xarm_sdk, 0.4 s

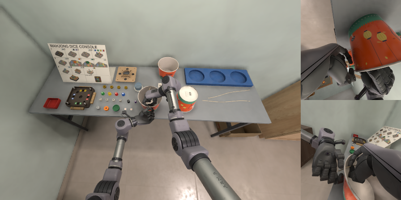R 545 19 907, -35 25 -90, 19 96 19, 0, tips 13 43 108, 21 49 110, 5 45 62, -12 43 55, -28 40 51. L 521 -16 921, 54 -71 45, -3 51 86, 5, tips 16 -32 108, 22 -60 110, 5 -44 74, -11 -40 66, -27 -38 60. Base. Head 0 62. Camera 224 0 1596, 47 0 -88, 0 -100 0
right.set_servo_cartesian([544.6, 18.6, 906.5, 167.9, -22.7, 173.3])
right.set_gripper_position(0)
right.move_thumb(13.4, 43.1, 108.3)
right.move_index(21.0, 49.0, 109.6)
right.move_middle(5.0, 45.0, 62.4)
right.move_ring(-11.8, 42.9, 55.4)
right.move_little(-27.7, 40.0, 50.7)
left.set_servo_cartesian([521.1, -15.5, 920.7, 62.3, 14.6, 29.6])
left.set_gripper_position(40)
left.move_thumb(15.7, -32.5, 108.0)
left.move_index(22.1, -60.4, 109.6)
left.move_middle(5.0, -43.7, 74.3)
left.move_ring(-11.3, -39.9, 65.9)
left.move_little(-27.1, -37.9, 59.6)
base.move(0.0, 0.0, 0.0)
head.move(0.1, 62.1)

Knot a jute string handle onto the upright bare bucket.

right.set_servo_cartesian([544.6, 18.5, 906.5, 167.9, -22.7, 173.3])
right.move_thumb(15.9, 49.5, 104.8)
right.move_index(20.1, 42.4, 105.4)
right.move_middle(5.0, 44.8, 63.1)
right.move_ring(-11.6, 42.2, 56.1)
right.move_little(-27.4, 39.7, 51.2)
left.set_servo_cartesian([520.8, -15.5, 920.8, 62.3, 14.6, 29.6])
left.set_gripper_position(0)
left.move_thumb(15.7, -37.5, 108.0)
left.move_index(22.1, -55.4, 109.6)
left.move_middle(5.0, -43.7, 74.4)
left.move_ring(-11.4, -39.8, 65.9)
left.move_little(-27.2, -38.0, 60.0)
base.move(0.0, 0.2, 0.0)
